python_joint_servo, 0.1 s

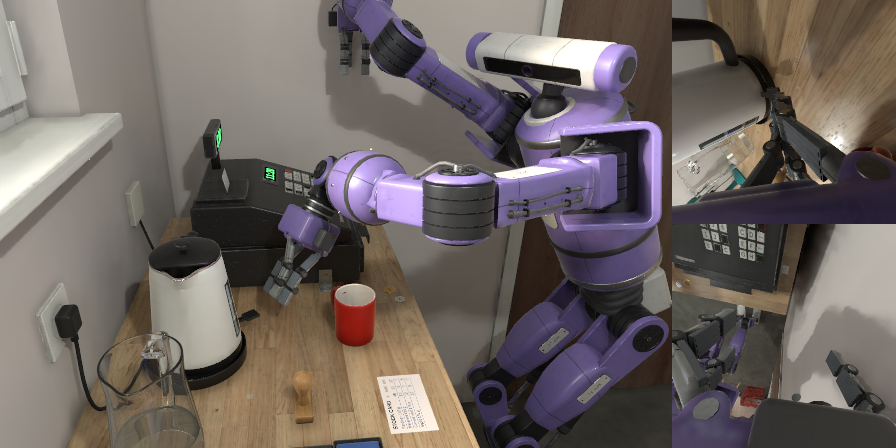R joints 147 14 81 89 -120 -115 -84, 463 -399 418, 0 0 -100, 0 -100 0, 128. L joints 112 60 -84 106 -122 89 18, 676 153 87, 49 32 -81, -67 -45 -59, 0. Torso joints 430. Camera 649 1006 628, -9 -90 -43, -99 10 0
right.servo_j([2.573, 0.249, 1.408, 1.558, -2.099, -2.011, -1.460])
right.gripper.move(0.128)
left.servo_j([1.953, 1.051, -1.471, 1.854, -2.124, 1.557, 0.311])
left.gripper.move(0.000)
torso.move(0.430)

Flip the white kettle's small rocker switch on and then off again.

right.servo_j([2.577, 0.251, 1.405, 1.556, -2.101, -2.012, -1.460])
left.servo_j([2.045, 1.086, -1.451, 1.902, -2.033, 1.623, 0.297])
left.gripper.move(0.040)
torso.move(0.429)
